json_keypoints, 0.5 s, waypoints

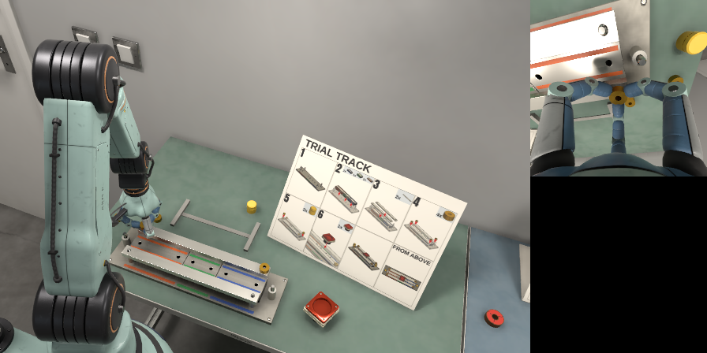R 324 114 59, 0 0 -100, 66 75 0, 19, tips 0 -19 132, 15 8 132, -15 8 132. Base. Camera -270 -376 1011, 67 20 -71, 34 -94 6
{"arm": {"points": [324.0, 114.1, 179.3, 311.3, 99.4, 59.3, 337.2, 128.6, 59.3], "thumb": [0.0, -18.7, 131.9], "index": [14.7, 8.1, 131.9], "middle": [-15.0, 8.3, 132.0]}, "base": [0.0, 0.0, 0.000]}

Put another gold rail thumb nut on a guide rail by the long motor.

{"arm": {"points": [323.1, 113.9, 179.4, 311.1, 116.1, 59.4, 336.0, 111.5, 59.5], "thumb": [0.0, -16.7, 130.7], "index": [9.9, 5.6, 129.2], "middle": [-9.3, 5.5, 128.7]}, "base": [-0.4, 0.0, 0.000]}
